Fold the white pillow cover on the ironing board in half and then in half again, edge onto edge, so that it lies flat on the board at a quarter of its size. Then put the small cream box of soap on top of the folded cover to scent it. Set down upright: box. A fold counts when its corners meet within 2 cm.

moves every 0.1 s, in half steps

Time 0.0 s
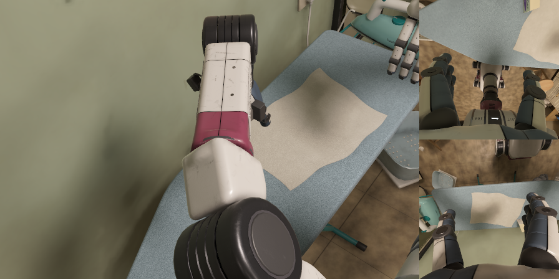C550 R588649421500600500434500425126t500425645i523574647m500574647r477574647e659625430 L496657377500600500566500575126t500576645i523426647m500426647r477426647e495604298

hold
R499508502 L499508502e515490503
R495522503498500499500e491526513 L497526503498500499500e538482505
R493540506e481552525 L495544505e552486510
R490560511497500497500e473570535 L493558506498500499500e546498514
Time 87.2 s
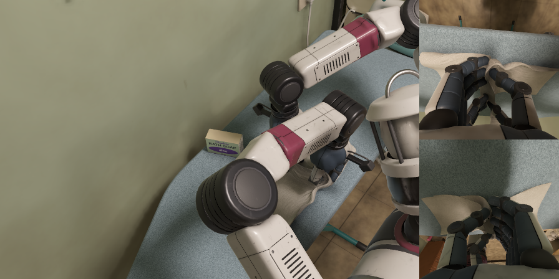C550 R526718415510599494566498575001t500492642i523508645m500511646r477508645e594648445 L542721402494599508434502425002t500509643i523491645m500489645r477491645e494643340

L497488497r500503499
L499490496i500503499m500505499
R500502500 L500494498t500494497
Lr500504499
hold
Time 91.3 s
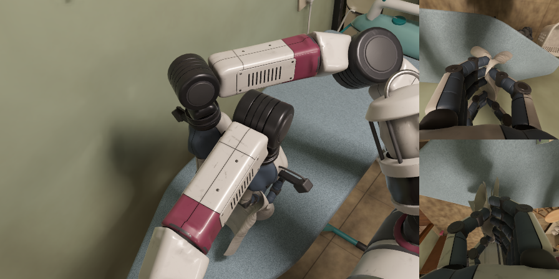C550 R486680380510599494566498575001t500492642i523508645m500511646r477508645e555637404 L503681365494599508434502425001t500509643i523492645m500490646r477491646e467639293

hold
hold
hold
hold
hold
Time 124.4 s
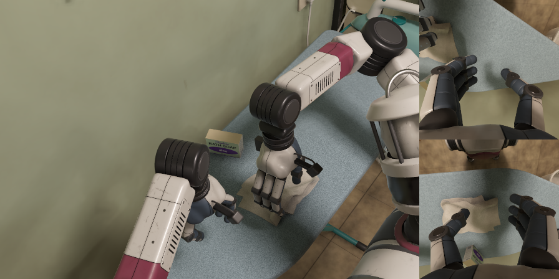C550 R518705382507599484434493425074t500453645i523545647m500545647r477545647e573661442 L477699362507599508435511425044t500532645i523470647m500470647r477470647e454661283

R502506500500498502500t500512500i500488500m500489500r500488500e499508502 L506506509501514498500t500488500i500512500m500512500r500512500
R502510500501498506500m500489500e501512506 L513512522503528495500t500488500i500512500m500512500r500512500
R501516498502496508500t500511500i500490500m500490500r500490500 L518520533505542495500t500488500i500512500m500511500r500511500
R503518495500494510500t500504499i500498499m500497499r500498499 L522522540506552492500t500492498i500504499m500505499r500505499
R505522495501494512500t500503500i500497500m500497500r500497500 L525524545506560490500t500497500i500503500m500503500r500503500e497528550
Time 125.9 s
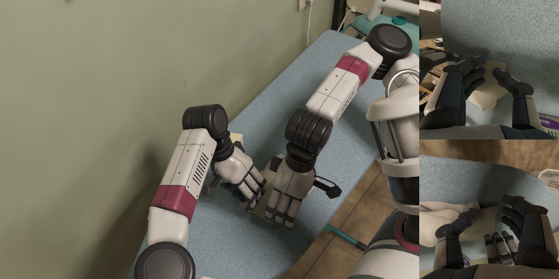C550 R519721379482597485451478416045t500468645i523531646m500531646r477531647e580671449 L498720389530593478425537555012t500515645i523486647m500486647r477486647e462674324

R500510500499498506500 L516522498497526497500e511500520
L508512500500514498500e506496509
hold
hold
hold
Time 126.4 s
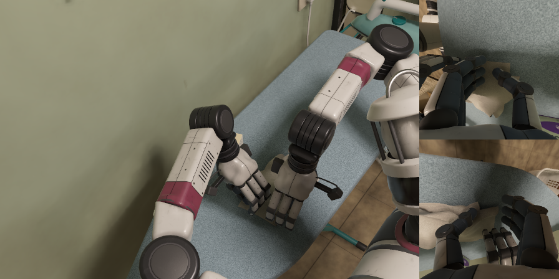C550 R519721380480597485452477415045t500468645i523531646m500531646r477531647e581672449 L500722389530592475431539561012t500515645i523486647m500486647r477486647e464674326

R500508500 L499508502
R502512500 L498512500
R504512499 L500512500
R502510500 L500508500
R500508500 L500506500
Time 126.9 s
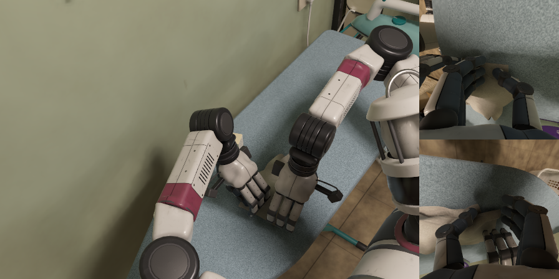C550 R520724379480597485452477415044t500468645i523531646m500531646r477531647e581673450 L499725389530592475431539561012t500515645i523486647m500486647r477486647e464675326

R500506500 Lt500501500
hold
Rt500499500 Lt500502501
hold
Rt500498500 Lt500503501
hold
R500502500 L502504500
Lt500504502
Rt500497500
R500504500
Rt500497501 L500504500
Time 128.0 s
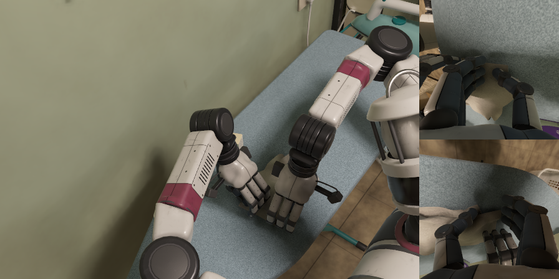C550 R519725379480597485452477415044t500469644i523531646m500531646r477531647e581673450 L499725389529592475431538561012t500515644i523486647m500486647r477486647e464675326

Lt500504502
R498502500 Lt500505502
R497502497
R494502493t500497501
R492502492 Lt500506502
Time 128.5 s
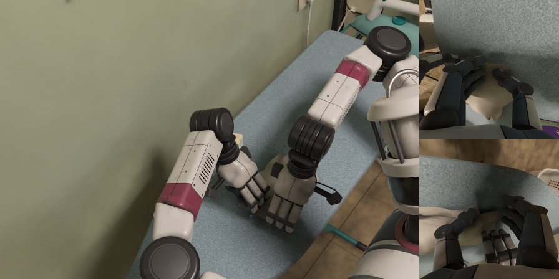C550 R519724379480597485452477415046t500466645i523531646m500531646r477531647e580673449 L499725389529592475431538561012t500515645i523486647m500486647r477486647e464675326

R490502492 L500502500
R490502492
R491502490t500501500 L500504500t500506502
R491502490t500502500
Rt500503500
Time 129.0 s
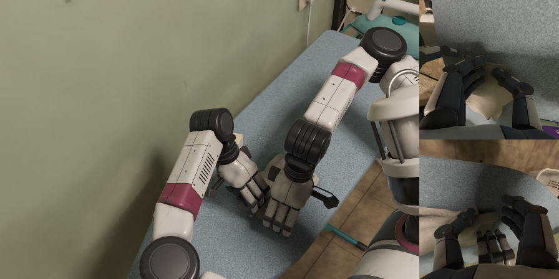C550 R517724376480597486452478415048t500465645i523531646m500531646r477531647e577672447 L499725389529592475431539561012t500515645i523486647m500486647r477486647e464675326

Lt500507502
Rt500504500
hold
Rt500504499
R499502496
R501502494 Lt500507502
R503502493
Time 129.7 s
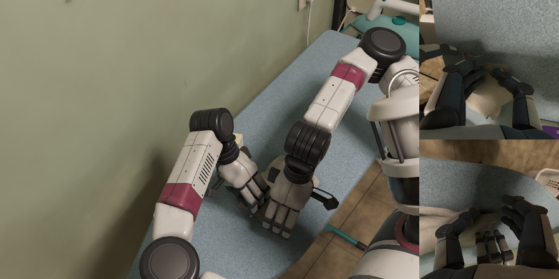C550 R517724375480597485452477415044t500469645i523531646m500531646r477531647e577672447 L499725389529592475431539561012t500516645i523486647m500486647r477486647e464675326

R504502491
R502504489 L500506500
R499504488
R495504487t500500501 Lt500507502
R493504487
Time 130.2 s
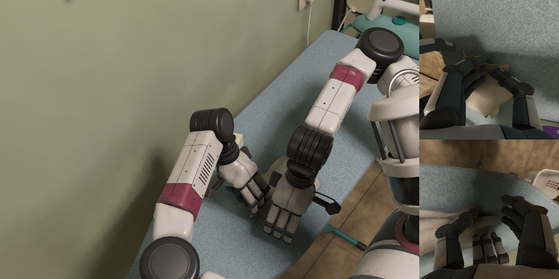C550 R517725373480597485452477415044t500469645i523531646m500531646r477531647e575671446 L499725389529592475431538561013t500516645i523486647m500486647r477486647e464675326

R493504487
R491502488t500501500 L500504502
R489502486
R489502488 Lt500508503
hold
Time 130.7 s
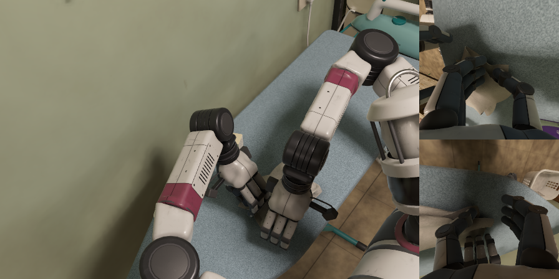C550 R515724370481597486452478415045t500467645i523531646m500531646r477531647e571670444 L499725389529592475431539561013t500516645i523486647m500486647r477486647e464675326

R498502499
hold
Lt500507502
hold
R500500500t500505499i500496500m500496500r500496500 Lt500510502i500497500m500497500r500497500
R500490500t500506499r500495500 L500502500t500511502
R500476500500498500500t500505500i500495500m500496500r500495500 L500498500t500512502i500496500m500497500r500497500
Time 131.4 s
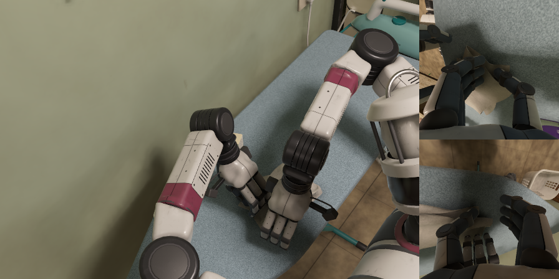C550 R515723369480597485452477415038t500471645i523527646m500527646r477527646e571669444 L500724389529592475431539561018t500519645i523484647m500483647r477483647e464675326

R503466503500490500500t500505500i500496500m500496500r500495500 L499490502t500514501i500496500m500496500r500496500
R507464504500480502500t500502500i500499500m500499500r500499500 L498482500t500513501i500496500
R513468513499466504500t500513497i500494499m500493499r500493499e520508514 L500476498503500503500t500507500i500495500m500495500r500495500
R521472518499452504500t500503499i500499500m500499500r500498500e527520520 L501474496506500507500t500499499i500495500m500495500r500495500
R524480521499446504500t500513496i500493498m500493498r500493498e530522522 L499476496509500512500i500495500m500495500r500495500
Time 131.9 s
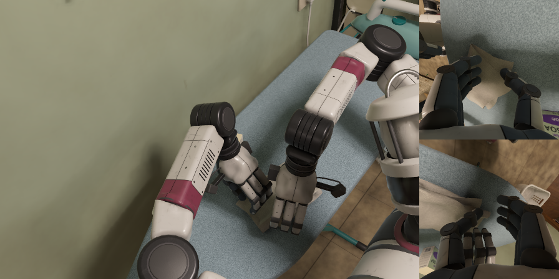C550 R519714372483596479479476405025t500479643i523523646m500523646r477521646e576669446 L499719388526594478430534562035t500530646i523477647m500477647r477477647e464671325

R524484523499444506500t500496502i500500501m500500501r500502501e529520520 L499478494511500514500t500499499i500495500m500494500r500494500
R526488525499446504500t500495502i500501501m500501501r500502501e529524520 L500480490514500515500t500501499i500495500m500495500r500495500
R525488527499446504500e527526518 L498482490514500515500t500502500m500496500r500496500
R525490527497446505500 L501480485514500515500t500504500i500495500m500496500r500496500
R525496529497444503500 L502484483511500514500
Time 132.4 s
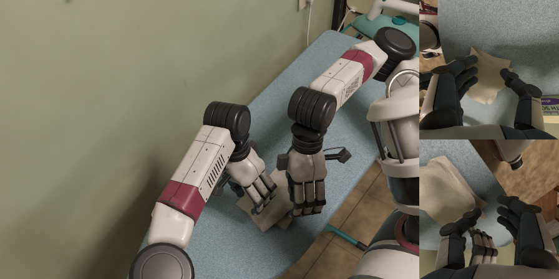C550 R526711379490595470529474408028t500476645i523522647m500523647r477522647e584675451 L499714385512599490426516565043t500531645i523470647m500470647r477470647e462664319

R520500532497444503500 L506488484511500514500t500506500i500495500m500495500r500495500
R518502533497446503500e514530509 L510492483514500515500t500504500i500497500m500497500r500497500
R515504529497452503500e510528506 L514496482514500515500t500506500i500495500m500494500r500494500
R512506526499460502500e505522505 L517500484511500514500t500503500i500497500m500497500r500497500
R507506521499470502500 L519502485511500514500t500505500i500496500m500496500r500495500
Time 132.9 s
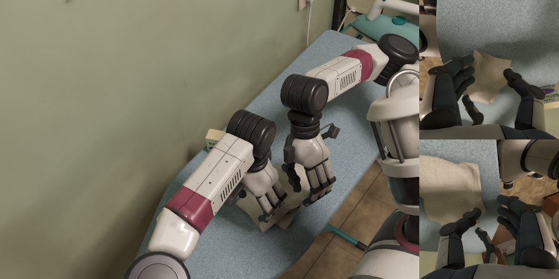C550 R530711386502594466566473430029t500476645i523522647m500523647r477522647e588682453 L502712381499600502425498566054t500537645i523465647m500465647r477465647e462659313

R506504515498478500500 L519502485512500516500t500503500i500497500m500497500r500497500
R503502505500488500500 L519500485514498515500
L519502485513498513500e503490493
L516504488511500512500
L514504490509500510500
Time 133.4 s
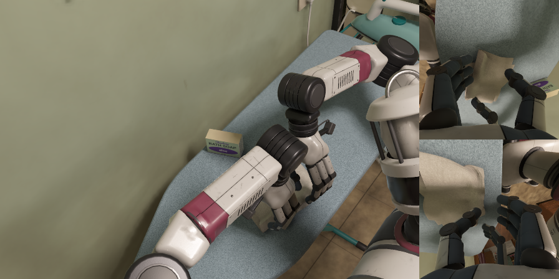C550 R531712388504594465571473435029t500476645i523522647m500523647r477522647e588683454 L506713378485598513426480564059t500539645i523462647m500462647r477462647e462655311

L513502493506500509500
R500500500 L509502494504500507500
hold
hold
hold
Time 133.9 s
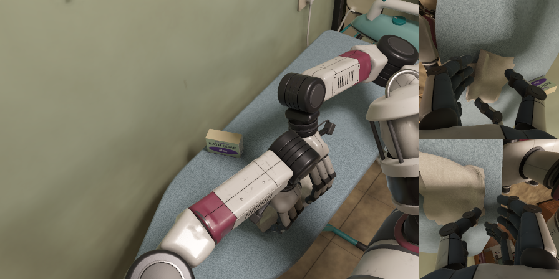C550 R531712388504594465571473435029t500476645i523522647m500523647r477522647e588683454 L508713377481597516427475564059t500539645i523462647m500462647r477462647e464653311

R499512494 L500512502
R497524488 L499526506
R498530490 L499534504
R498530499 L500536502
R500530500 L500532500
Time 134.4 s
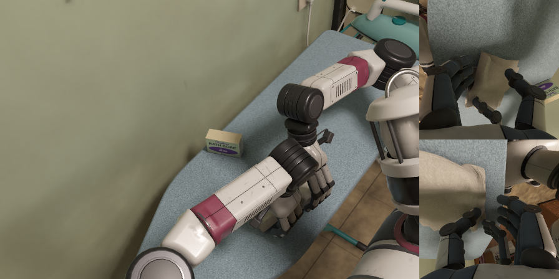C550 R530718386504594465571473435029t500476645i523522647m500523647r477522647e587685454 L508720378481597516427476564059t500539645i523462647m500462647r477462647e463655313

R500528500 L500526500e493518504
R500522500 L500518500
R500516500e500516500 L500512500
R500512500 L500508500
R500510500 L500506500
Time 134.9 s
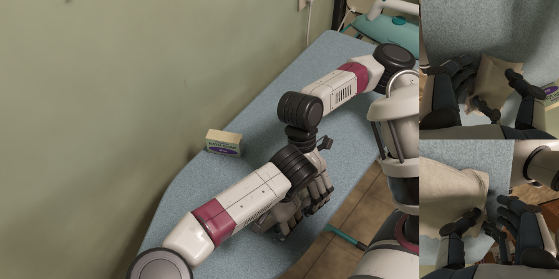C550 R530723386504594465571473435029t500476645i523522647m500523647r477522647e588689454 L508724378481597516427476564059t500539645i523462647m500462647r477463647e462658313

R500506500t500499500
hold
L498504500
hold
Lr500498501
hold
Rt500498501
Lr500497501
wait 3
R500502502 Lr500496501
R503502503
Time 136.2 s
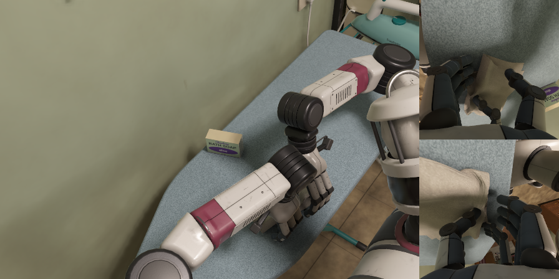C550 R530723386504594466571473435029t500476645i523522647m500523647r477522647e588689454 L508724378482597516427476564059t500539645i523462647m500462647r477463646e462658313

R507502504
R510502506
R510502508t500498500
R511502510 Lr500496501
R513502509
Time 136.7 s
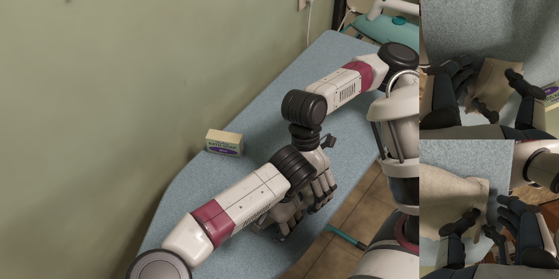C550 R533723388504594466571473435030t500475645i523522647m500523647r477522647e591689455 L508724378482597516427476564059t500539645i523462647m500462647r477463646e462658313

R513504509 Lr500495501
R513504509
R513502509
R510502506t500500501
R505502503
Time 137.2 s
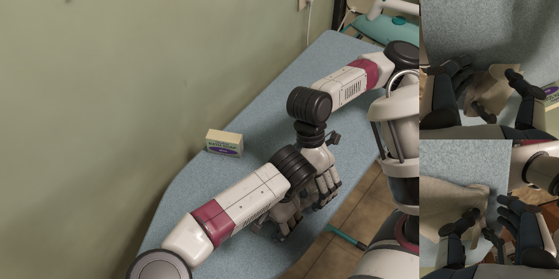C550 R535724390504594465571473435031t500474645i523522647m500523647r477522647e595689456 L508724378482597516427476564059t500539645i523462647m500462647r477462647e462658313

Rt500501500
Lr500495501
hold
Rt500501500
R502502501
R505502505 Lr500494501
R508502506
R510502508
R510502508
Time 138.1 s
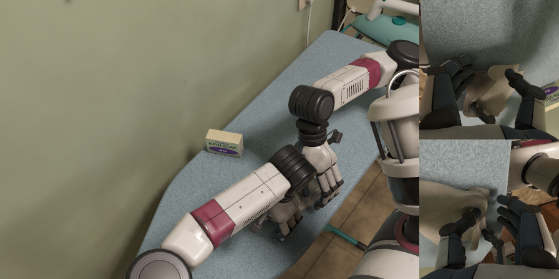C550 R537724391504594466571473435029t500475645i523522647m500523647r477522647e597689456 L508724378482597516427476564059t500539645i523462647m500462647r477462647e462658313

R508500506
R508498506 L500506500
R508494506
R508492508 L500504500
R511494510
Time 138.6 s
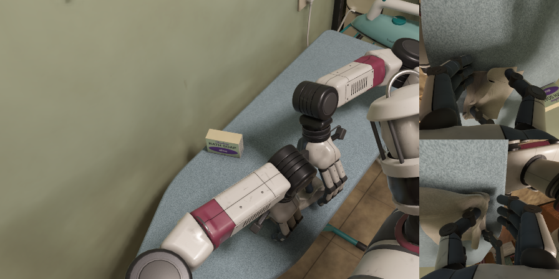C550 R539722392504594465571473435029t500475645i523522647m500523647r477522647e600689457 L508724378482597516427476564059t500539645i523462647m500462647r477462647e462658313

R513496509
R513496509
R510498508
R505500505
L500506500r500493501
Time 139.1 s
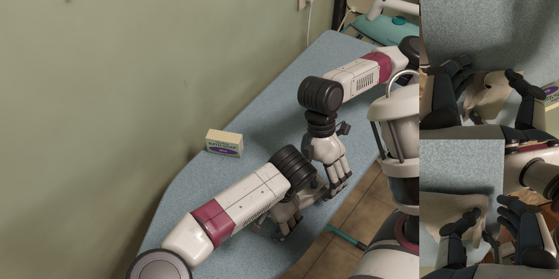C550 R542722394504594465571473435029t500476645i523522647m500523647r477522647e603688457 L508724378482597516427476564059t500539645i523462647m500462647r477462647e462658313

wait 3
L500504500
hold
R500502502 Lr500493500
hold
hold
L500506500
R500500500t500496500i500504500m500504500r500504500 Lr500493501
R500496502t500493500i500506500m500505500r500506500 L500504500
R502492501t500493500i500505500
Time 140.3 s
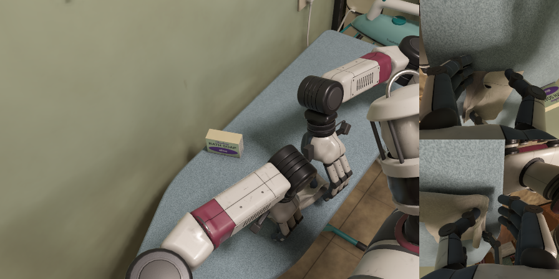C550 R542721395504594465571473435034t500473645i523526647m500525647r477525647e603688457 L508724378482597516427476564059t500539645i523462647m500462647r477462646e462658313

R505484503t500494500
R503476503t500499500e500494500
R501466504m500501500e496490499
R502460501e494484499 L500506500r500494502
R502458500t500501500
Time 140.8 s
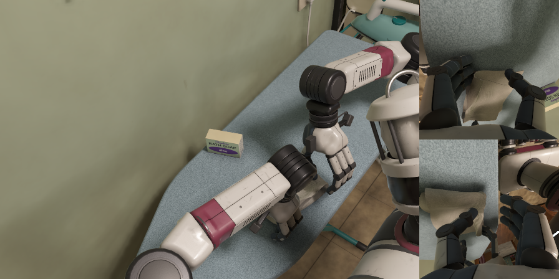C550 R543715395504594465571473435041t500469645i523528647m500528647r477528647e603685457 L508724378482597516427476564059t500539645i523462647m500462647r477462646e462658313

R500462500
R498470500
R498480500 L500504500r500493501
R498488500 L500504500500500502500
L500506500
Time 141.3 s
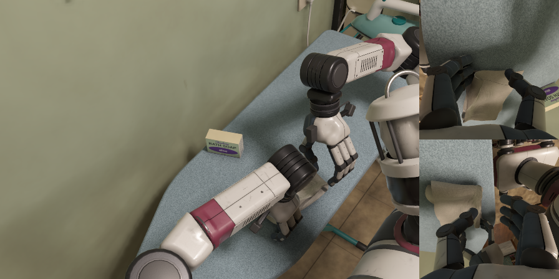C550 R542707395504594465571473435040t500470645i523528647m500528647r477528647e602681457 L508724378482597516427476564059t500539645i523462647m500462647r477462647e462658313

hold
hold
R500492510504506499500t500496500i500504500m500504500r500504500 L502502500
R501482522508512500500t500491500i500510500m500510500r500510500 L503498497
R502470533512518499500t500491500 L505494488
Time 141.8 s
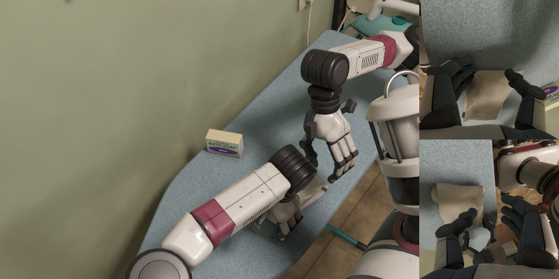C550 R543705398503595468568475431047t500467645i523532647m500532647r477532647e603679457 L508723378482597516427476564059t500539645i523462647m500462647r477461647e462658313

R501464537516522498500e518462496 L507490478r500494500
R498464546518526498500e525446492 L508482471r500500499
R498468554520528497500e532434488 L507472470r500504499
R498474560519528495500e530438487 L502456473r500505499
R495478559519526493500e525444486 L491444481500500498500r500504500
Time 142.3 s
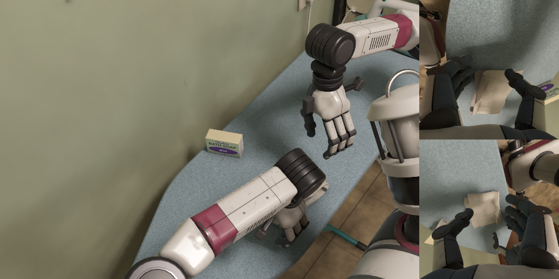C550 R542696411499599483549486414059t500461645i523538647m500538647r477538647e609665455 L510717371481597516427475563059t500539645i523462647m500462647r477459647e462654308

R496482554517524494500e517454486 L477446499492500492500
R497486548515522494500e508470490 L465456519486500485500
R497490538511516495500 L458470532481500480500
R498494525508510498500 L455480535480500478500
R499496513504506499500 L458484532481500480500
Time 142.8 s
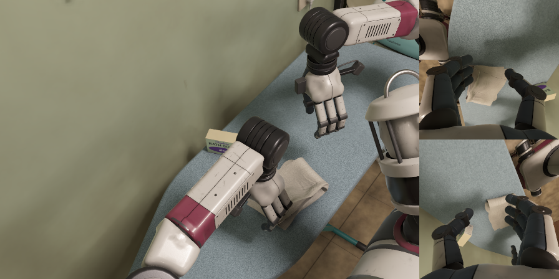C550 R542693422502600494534493406059t500461645i523538647m500538647r477538647e611658452 L502707374493600506425491565059t500539645i523462647m500462647r477462647e461655306

L466486529486500483500
L473492525489500486500e501516520
L479494517491500490500e500516518
L490496509
hold
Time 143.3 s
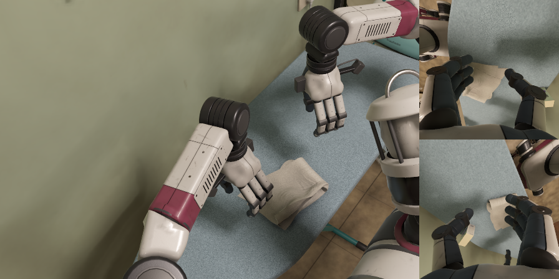C550 R542692423502600495532494406059t500461645i523538647m500538647r477538647e611658452 L495704380507600494425510566059t500539645i523462647m500462647r477462647e461658311

hold
hold
L505504505t500509500i500492500m500492500r500492500
L513506509500502502500t500517500i500483500m500483500r500484500
R500500500 L520510514t500524500i500477500m500477500r500477500
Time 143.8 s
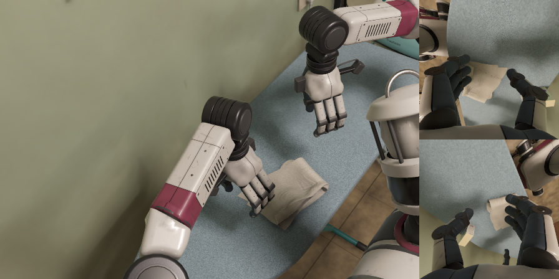C550 R542692423502600495532494406059t500461645i523538647m500538647r477538647e611658452 L496704381506600494425509566073t500546645i523455647m500455647r477455647e462658312

L526512514500504502500t500522500i500480500m500481500r500481500
L529514518i500485499m500485499r500485499
L529514518502504501500t500511499
L529516518502504501500
L529520518502504501500i500498500
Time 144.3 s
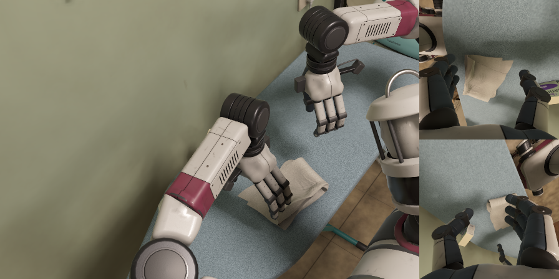C550 R542692423502600495532494406059t500461645i523538647m500538647r477538647e611658452 L503708386505600495427507569118t500569645i523433646m500433647r477433647e465658318

L528524516502504501500t500501500
L526526512e505514519
L521524509502502501500e504514518
L516522506502502501500
L512516505
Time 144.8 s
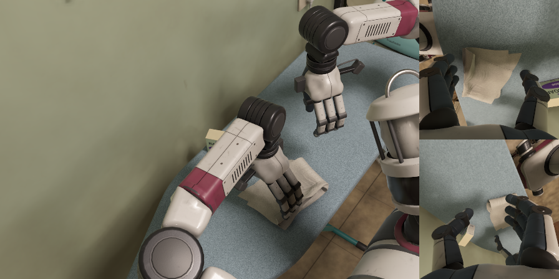C550 R542692423502600495532494406059t500461645i523538647m500538647r477538647e611658452 L509714389503600497429504570120t500570645i523431647m500432647r477432647e466660323

L509512504500502500500
L505508503
hold
hold
hold
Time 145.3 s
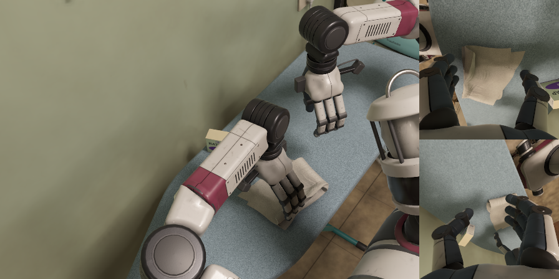C550 R542692423502600495532494406059t500461645i523538647m500538647r477538647e611658452 L511716389503600497430504571120t500570645i523431647m500432647r477432647e467660324

L506514492503492503500t500505500i500495500m500494500r500494500
L511528487505486505500
L510532489505488503500
L503532495
L500528500500500500500
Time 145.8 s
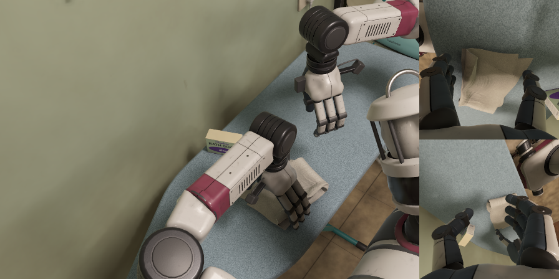C550 R542692423502600495532494406059t500461645i523538647m500538647r477538647e611658452 L512723388501600500425501566126t500575645i523426646m500426646r477426646e466661323

L500524500e495518505
L500516500
L500512500
L500506500
L500504500
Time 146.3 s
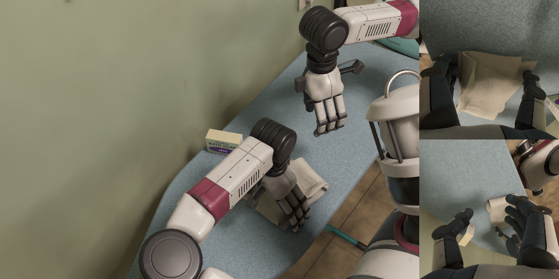C550 R542692423502600495532494406059t500461645i523538647m500538647r477538647e611658452 L512726388501600500425501566126t500575645i523426646m500426646r477426646e465664324

L500504500
hold
hold
L499502502t500498500i500501500m500501500r500501500
L495500503498500499500t500493503i500504502m500504502r500504502
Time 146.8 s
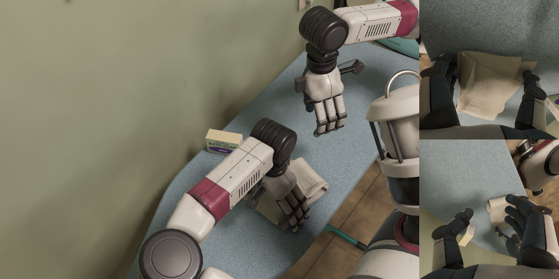C550 R542692423502600495532494406059t500461645i523538647m500538647r477538647e611658452 L512726388500600500425500566126t500575645i523427647m500426647r477426646e465664324

L495500503t500497500i500503500m500503500r500504500
L495502503t500494502i500503501m500503501r500503501
L495504503t500483504i500508502m500508502r500508502
L495502503t500497499i500503499m500503499r500503499
L497502503
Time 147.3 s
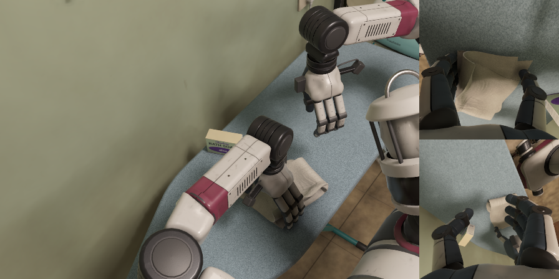C550 R542692423502600495532494406059t500461645i523538647m500538647r477538647e611658452 L511726389500600500425500566116t500568646i523434648m500434648r477435648e465664324

L497504503t500505498i500500498m500501498r500500498
L497502503i500503499m500503499r500503499
L495502503i500505500m500505500r500505500
L495502505i500505500m500505500r500505500
L495502505t500490502i500504501m500504501r500504501
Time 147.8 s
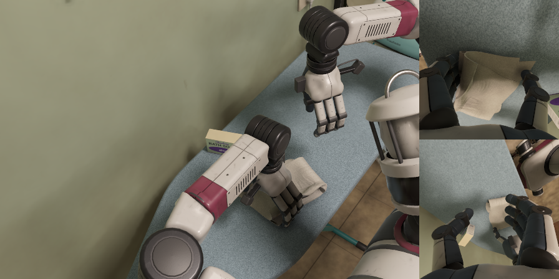C550 R542692423502600495532494406059t500461645i523538647m500538647r477538647e611658452 L510726390500600499425501566114t500571645i523439646m500439647r477439647e465664324

L495502505t500474504i500511502m500511502r500511502
L495502503500500498500t500460502i500519502m500518502r500519502
Lt500460500i500519501m500519501r500519501
Lt500465496i500515499m500515499r500516499
Lt500474494i500511498m500511498r500512498
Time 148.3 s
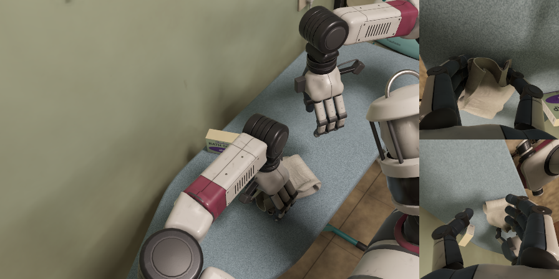C550 R542693423502600495532494406059t500461645i523538647m500538647r477538647e611658452 L509726391500600500425500566057t500536647i523461648m500461648r477460648e465664324

Lt500484495i500509498m500509498r500509498
Lt500494497r500507498
Lt500493497i500513498m500513498r500513498
Lt500498499i500510499m500510499r500510499
Lr500507500
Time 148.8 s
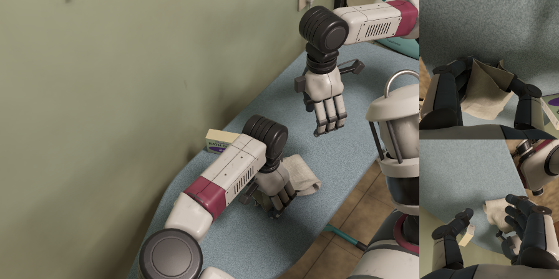C550 R542692423502600495532494406059t500461645i523538647m500538647r477538647e611658452 L509726390501600499425501566032t500525643i523475645m500475645r477475645e465665324

Lt500501502i500503501
Lt500502502i500501501m500501501r500502501
hold
Lm500501501
L499502502500500498500i500501500m500502500r500502500
L498500500502500491500
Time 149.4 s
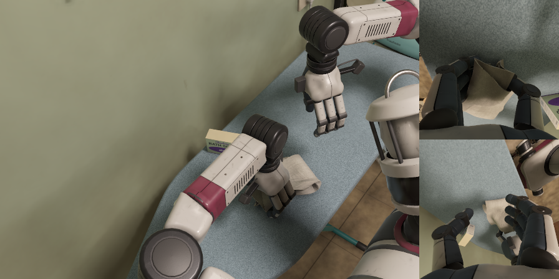C550 R542692423502600495532494406059t500461645i523538647m500538647r477538647e611658452 L509726390501600499425502566031t500526644i523477646m500477646r477477646e465665324

L496500499506500482500
L496500499510500475500
L496500499512500471500
L494500499511500469500e469546458
L494500499511500469500
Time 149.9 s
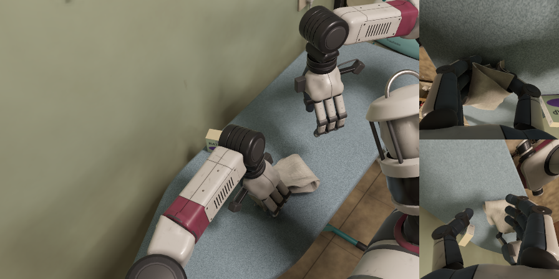C550 R542692423502600495532494406059t500461645i523538647m500538647r477538647e611658452 L508725390523597507426512566030t500526644i523478646m500478646r477478646e459672316

L496502499512500471500
L496502499510500473500
hold
L500504500
hold
